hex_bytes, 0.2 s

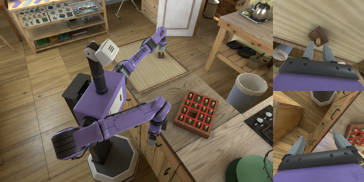R 82 730 374, 0 100 0, 30 0 96, 94. L 240 974 1388, 13 98 11, -67 0 74, 34. Base. Camera 1067, 0 75 66, 100 0 0

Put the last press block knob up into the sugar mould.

8008008008008008000008007F7858800800800A45800800800
